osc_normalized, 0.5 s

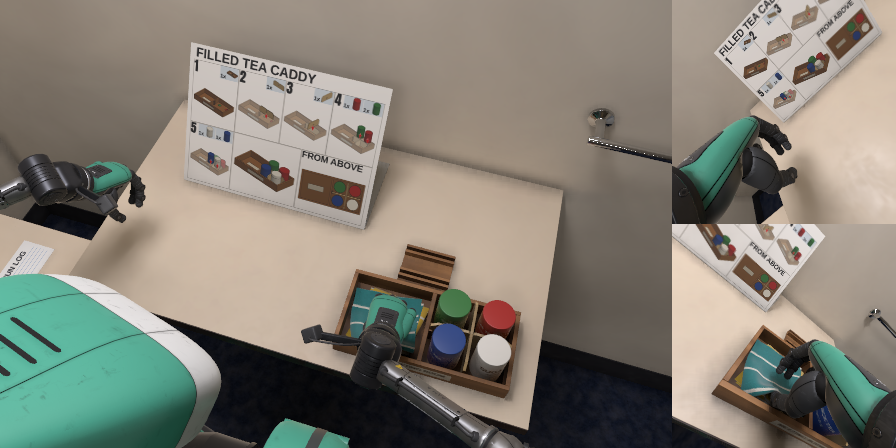R 428 -214 58, 15 0 -99, 99 0 15, 26, tips 15 26 125, 24 68 126, 6 67 125, -10 41 65, -22 39 60. L 494 303 129, 0 0 -100, -99 17 0, 26, tips 15 -26 125, 23 -68 125, 6 -68 125, -10 -40 66, -22 -39 60. Base. Camera -45 -282 1072, 54 17 -82, 30 -95 0

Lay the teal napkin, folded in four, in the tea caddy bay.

[-0.035, 0.001, 0.005, 0.013, 0.217, 0.000, 0.46, 0.000, 0.000, 0.000, 0.000, 0.000, 0.000, 0.000, 0.000, 0.000, 0.000, -0.005, 0.007, 0.000, 0.000, 0.000, 0.000, 0.000, 0.000, 0.000, 0.000, 0.000, 0.45, 0.000, 0.000, 0.000, 0.000, 0.000, 0.000, 0.000, 0.000, 0.000, 0.000, 0.000, 0.000, 0.000, 0.000, 0.000, 0.000, 0.000, 0.000]
